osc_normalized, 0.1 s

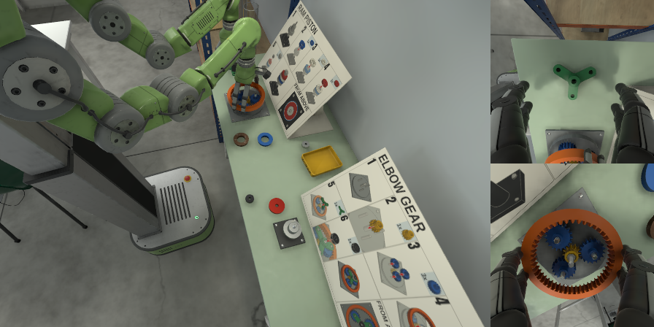R 507 95 56, 0 0 -100, -62 -78 0, 126, tips 19 -78 144, 18 78 144, -18 78 144, -18 -78 144. L 515 305 56, 0 0 -100, 100 -8 0, 126, tips 18 74 147, 18 -74 147, -18 -74 147, -18 74 147. Base. Camera 288 -534 727, 16 44 -88, 95 -32 1

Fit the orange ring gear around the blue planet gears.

[-0.001, 0.005, -0.024, 0.012, 0.007, -0.014, -0.98, 0.000, 0.000, 0.000, 0.000, 0.000, 0.000, 0.000, 0.000, 0.000, 0.000, 0.000, 0.000, 0.000, 0.000, 0.000, 0.000, 0.000, 0.000, -1.00, 0.000, 0.000, 0.000, 0.000, 0.000, 0.000, 0.000, 0.000, 0.000, 0.000, 0.000, 0.000, 0.000, 0.000, 0.000]
